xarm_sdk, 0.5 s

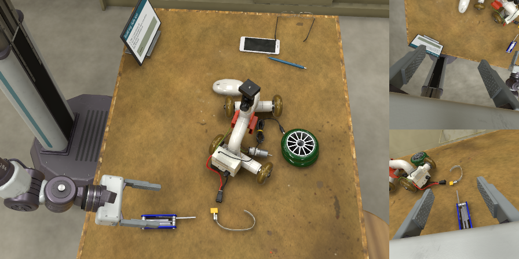R 482 -557 937, 93 8 -37, 9 -100 0, 83. L 510 -70 1290, 0 0 -100, 0 -100 0, 104. Camera 629 -891 1896, -6 50 -86, 100 8 -2
right.set_servo_cartesian([482.0, -557.2, 936.8, -179.6, -68.5, 4.7])
right.set_gripper_position(682)
left.set_servo_cartesian([509.8, -70.5, 1290.2, -179.9, 0.1, 0.0])
left.set_gripper_position(850)

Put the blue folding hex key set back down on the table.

finish()
